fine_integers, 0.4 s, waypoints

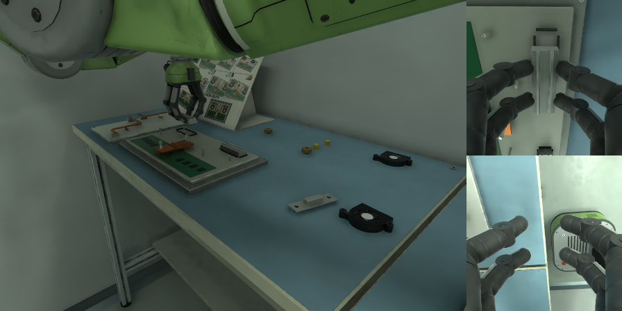R 252 -524 107, 0 0 -100, -100 5 0, 29, tips 18 -23 147, 18 23 147, -18 23 147, -18 -23 147. L 465 217 63, 0 0 -100, 100 -2 0, 18, tips 18 17 146, 18 -17 146, -18 -17 146, -18 18 146. Base. Camera 36 -497 283, 59 70 -39, 76 -65 -1
25199,-52447,10725,-21669,22708,-6,2932,1842,-2251,14661,1842,2280,14660,-1842,2311,14668,-1842,-2255,14657,46547,21672,6256,-22390,-22036,-19,1843,1843,1717,14627,1842,-1726,14632,-1842,-1696,14610,-1842,1751,14601,0,0,0

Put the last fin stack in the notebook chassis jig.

25196,-52474,10711,-21669,22708,1,2937,1842,-2258,14659,1842,2235,14651,-1842,2255,14658,-1842,-2264,14652,46816,22788,4561,-22215,-22144,-118,378,1843,350,14073,1842,333,13780,-1842,257,13774,-1842,-216,13763,11,-4,0
